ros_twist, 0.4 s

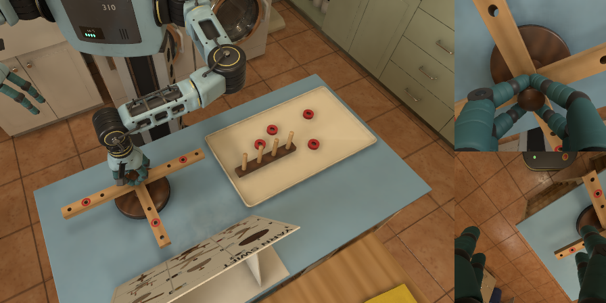R 411 -158 1106, 0 0 -100, 0 100 0, 112, tips 19 -66 131, 19 66 131, -19 66 131, -19 -66 131. L 491 121 914, 0 0 -100, 15 -99 0, 0, tips 20 5 129, 19 -7 130, -19 -10 130, -19 11 131. Base. Camera 903 401 1689, -55 -3 -83, -6 100 1

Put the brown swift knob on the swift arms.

right_twist: {linear: {x: 0.000, y: 0.000, z: 0.000}, angular: {x: 0.00, y: 0.00, z: 0.00}}
right_gripper: {position: 0.112}
right_thumb: {thumb_x: 0.000, thumb_y: 0.000, thumb_z: 0.000}
right_index: {index_x: 0.000, index_y: 0.000, index_z: 0.000}
right_middle: {middle_x: 0.000, middle_y: 0.000, middle_z: 0.000}
right_ring: {ring_x: 0.000, ring_y: 0.000, ring_z: 0.000}
left_twist: {linear: {x: 0.000, y: 0.002, z: -0.008}, angular: {x: 0.00, y: 0.00, z: 0.00}}
left_gripper: {position: 0.000}
left_thumb: {thumb_x: 0.000, thumb_y: 0.000, thumb_z: 0.000}
left_index: {index_x: 0.000, index_y: 0.000, index_z: 0.000}
left_middle: {middle_x: 0.000, middle_y: 0.000, middle_z: 0.000}
left_ring: {ring_x: 0.000, ring_y: 0.000, ring_z: 0.000}
cmd_vel: {linear: {x: 0.000, y: 0.000}, angular: {z: 0.000}}
